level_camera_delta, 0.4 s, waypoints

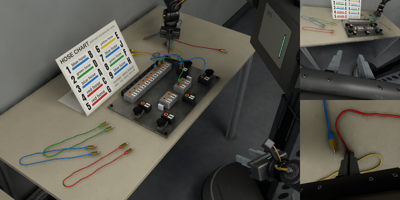R 127 1220 1820, 0 100 0, 98 0 -21, 2. L 310 903 751, -44 50 75, 86 0 50, 40. Base. Camera 1232, 1 67 74, 100 -1 0

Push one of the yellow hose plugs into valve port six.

R501494504500500500498 L500500500 B500500500
